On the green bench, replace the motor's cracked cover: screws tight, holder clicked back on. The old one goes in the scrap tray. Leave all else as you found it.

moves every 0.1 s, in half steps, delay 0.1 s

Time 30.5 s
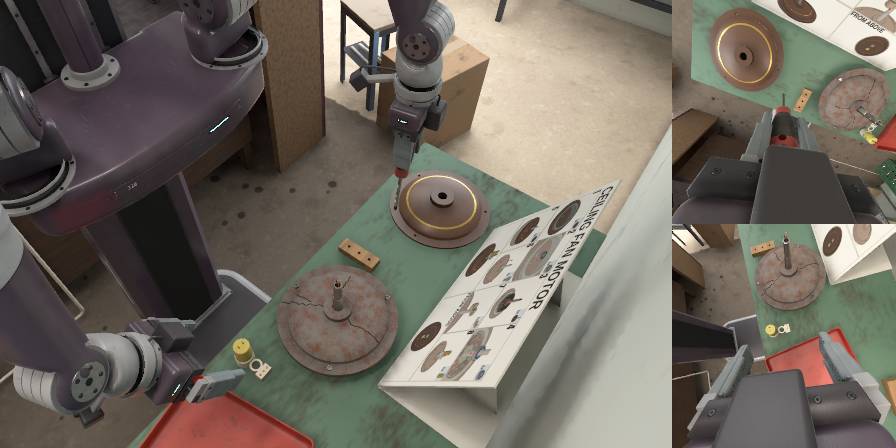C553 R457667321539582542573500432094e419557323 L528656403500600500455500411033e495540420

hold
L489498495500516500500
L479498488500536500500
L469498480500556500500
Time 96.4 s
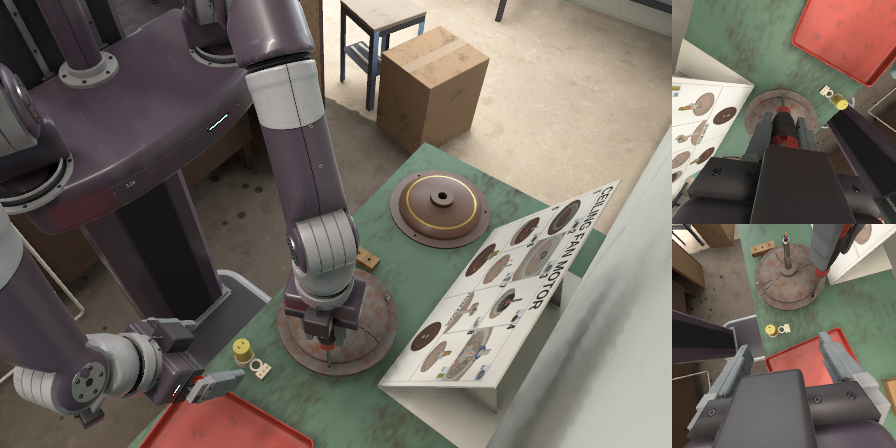C553 R457667321539582542573500432094e419557323 L496669329500600500400500510033e478564377

L504502502500422500500
L505502504500424500500
L503500505500424500500
L503500505500422500500
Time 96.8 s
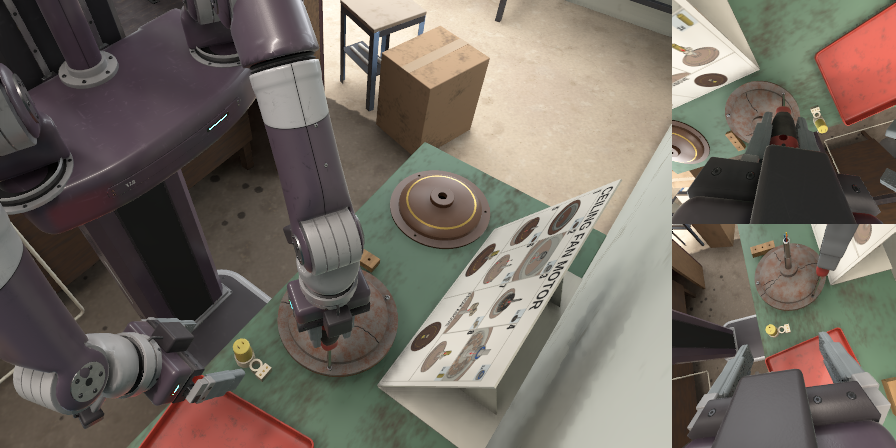C553 R457667321539582542573500432094e419558323 L497669329499600500411499455033e479564377

L503500505500422500500
L503500508500424500500
L503502508500424500500
L503502508500422500500
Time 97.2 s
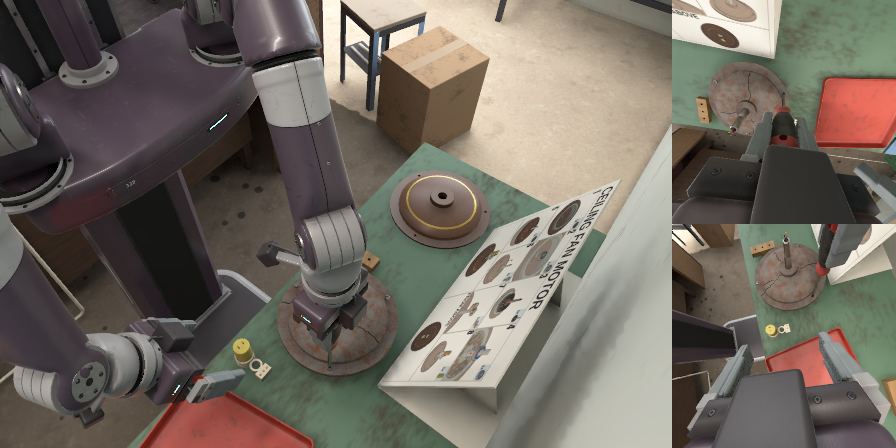C553 R457667321539582542573500432094e419557323 L497669330500600500449499414033e479564377

L501502509500422500500
L501502509500424500500
L500502507500424500500
L497502507502424499500
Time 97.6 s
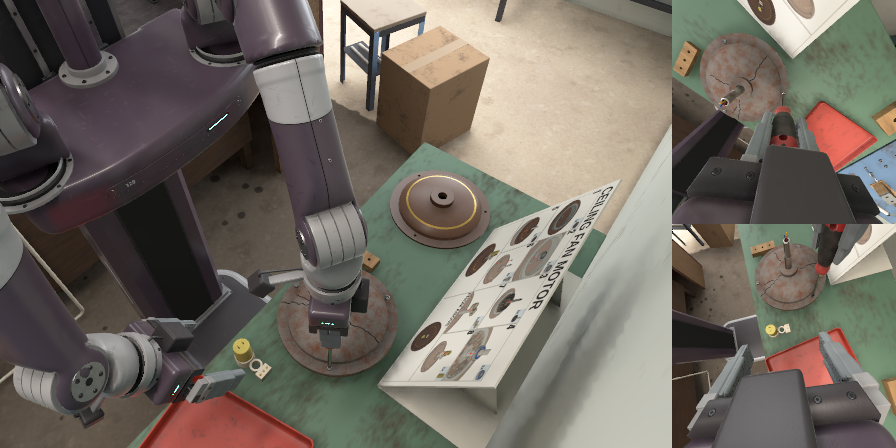C553 R457667321539582542573500432094e419558323 L498669331500600499504499400033e479563377

L498502508500424500500
L497502507500422500500
L499502506501422502500
L499502506501424502500
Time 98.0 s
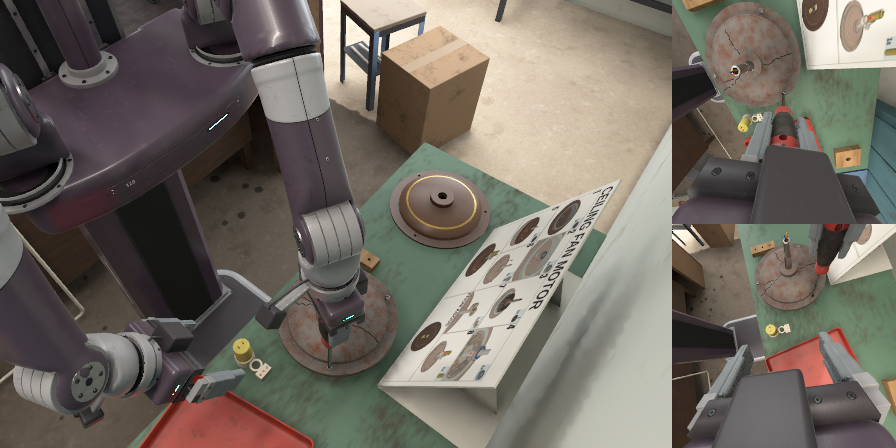C553 R457667321539582542573500432094e419558323 L497669331501600500557500418033e479563378

L497502509498424501500
L497502509498424501500
L495502506500422500500
L496502505501422502500
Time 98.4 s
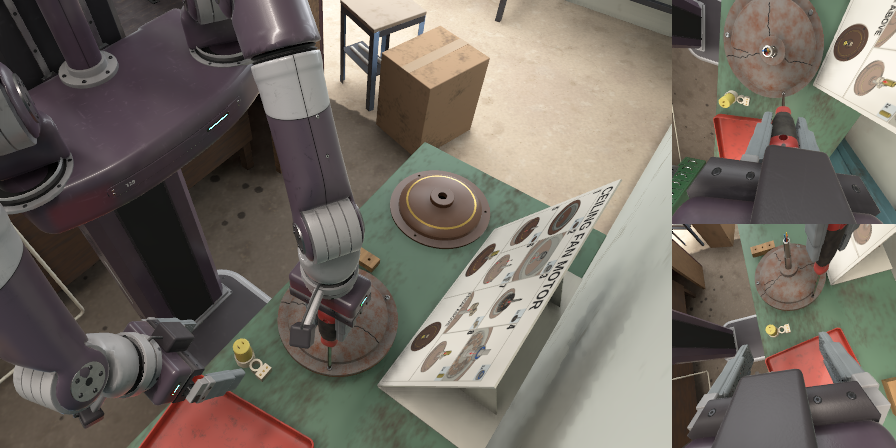C553 R457667321539582542573500432094e419558323 L497669332500600499592499462033e478562378

L495502503501426502500
L493502505500440500500
L495502503500456500500
L497498507498476501500
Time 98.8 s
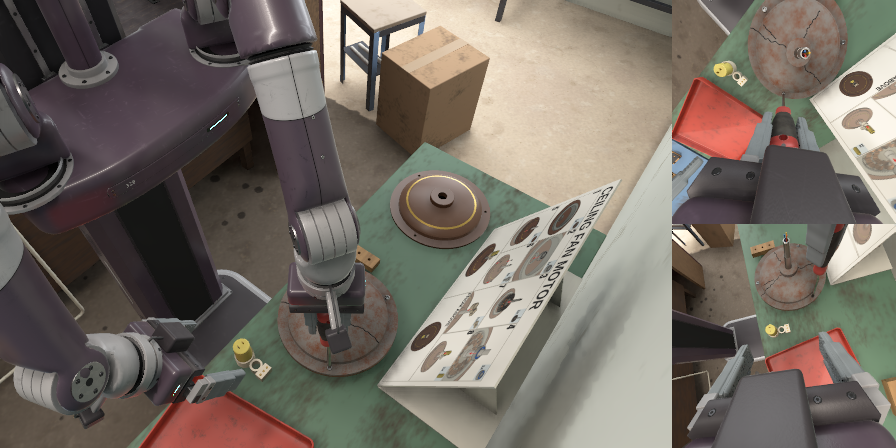C553 R457667321539582542573500432094e419558323 L496669332501600500600499506033e478562378

L497494507
L499490503501500502500
L498488501
hold
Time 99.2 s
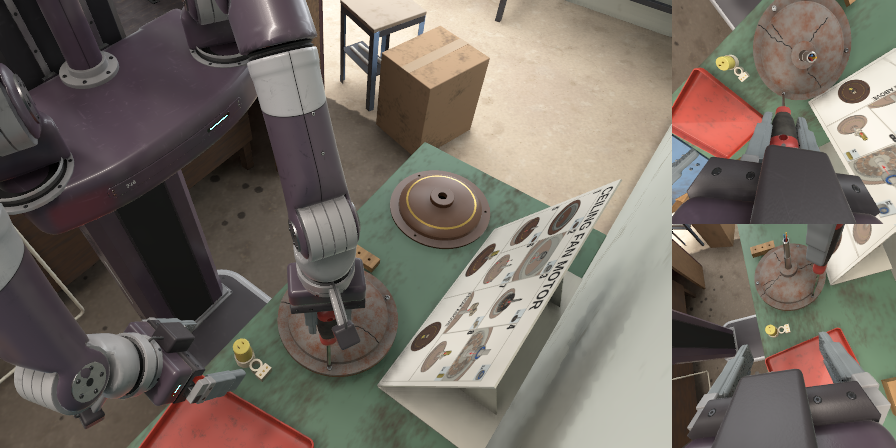C553 R457667321539582542573500432094e419557323 L496668332500600500600500509033e478561379

L499494503
hold
hold
L501498502500516500500
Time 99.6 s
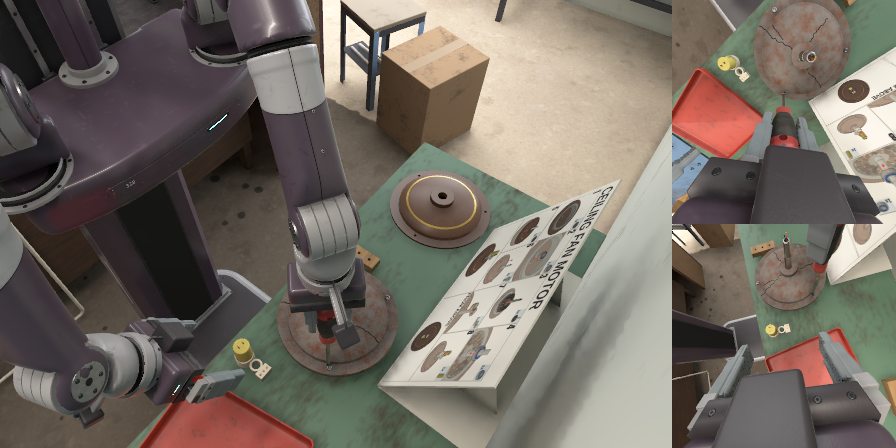C553 R457667321539582542573500432094e419557323 L496668332500600500600500509033e478561379

L501498502500534500500
L503498501500556500500
L506500501500572500500
L507498503498578501500
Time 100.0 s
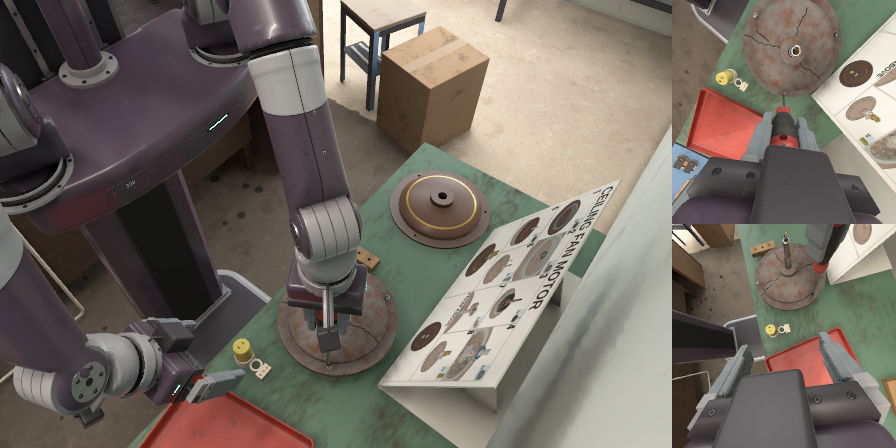C553 R457667321539582542573500432094e419557323 L496668332500600500596500471033e478562378

L504498502498578501500
L499498503499578498500
L501498502499578498500
L502498499500580500500
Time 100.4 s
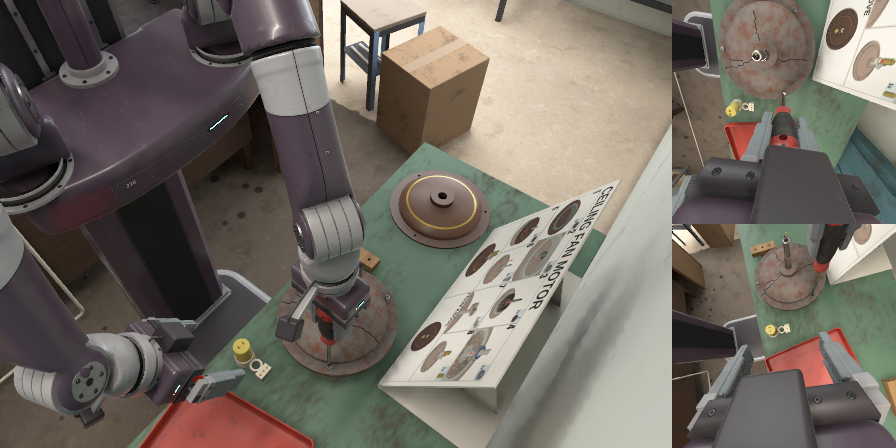C553 R457667321539582542573500432094e419557323 L497668332500600500564500423033e478562379

L501498497500580500500
L501500497500578500500
L501498497500578500500
L500498500500580500500
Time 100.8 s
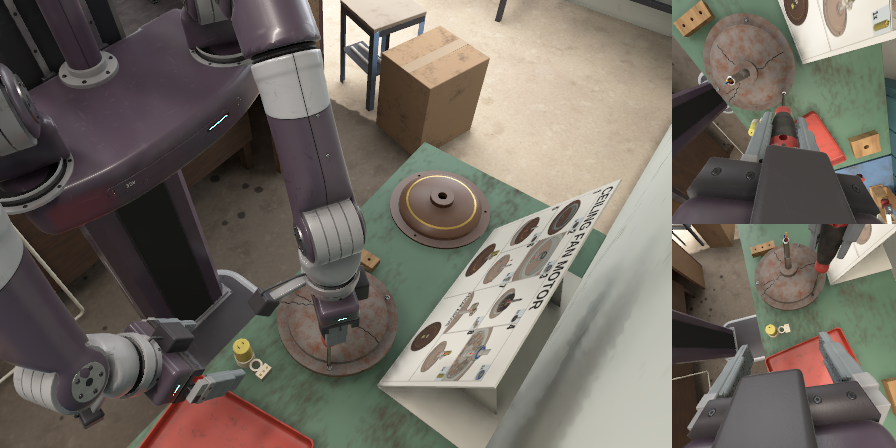C553 R457667321539582542573500432094e419557323 L497668331500600500511500401033e479563378

L499498498500580500500
L499498498500578500500
L498496497500578500500
L496498498500580500500
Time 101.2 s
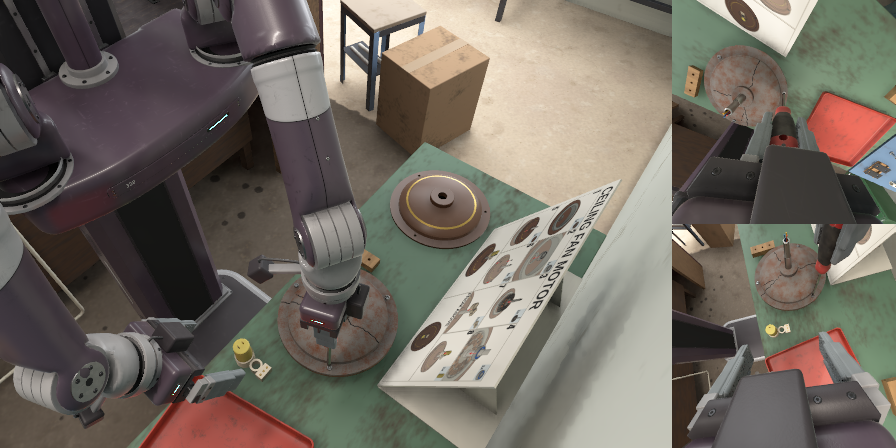C553 R457667321539582542573500432094e419557323 L497668330500600500454500411033e478563377

L496498501500580500500
L496498501500580500500
L496498501500580500500
L497498502500578500500
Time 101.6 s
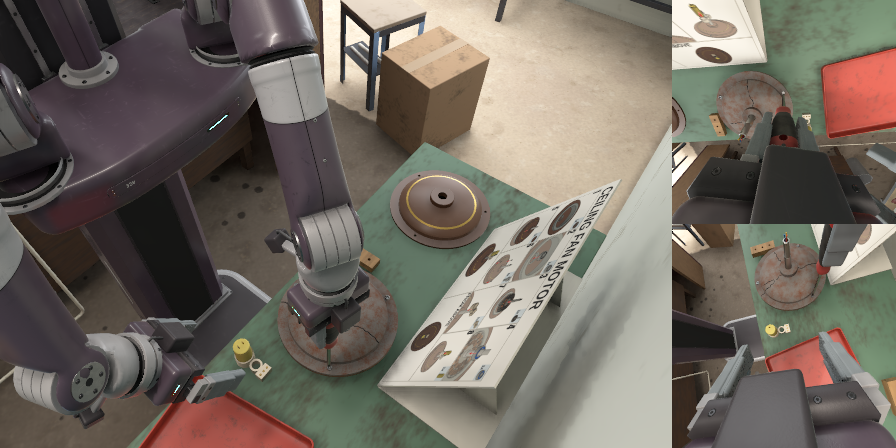C553 R457667321539582542573500432094e419557323 L496668329500600500412500453033e478563377

L495496503500578500500
L494496502500580500500
L495498503500580500500
L495498503500578500500
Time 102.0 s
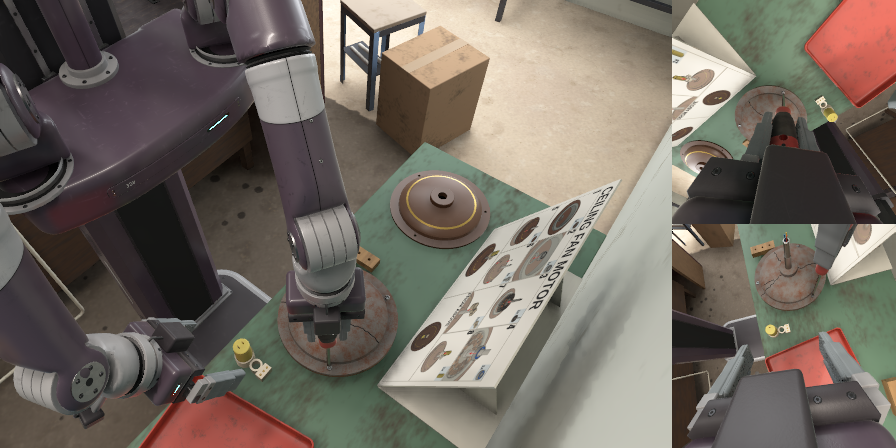C553 R457667321539582542573500432094e419557323 L495668329500600500400500509033e477563377

L496498505500578500500
L496498505500580500500
L498498508498580501500
L500496507498580501500
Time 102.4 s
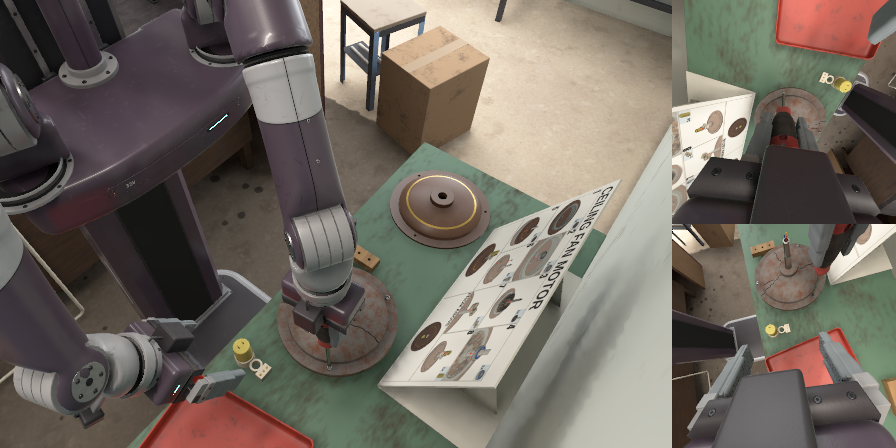C553 R457667321539582542573500432094e419557323 L495668330500600500422500563033e477563377

L497496507499578498500
L497498507499578498500
L497498507500576500500
L497498507500564500500
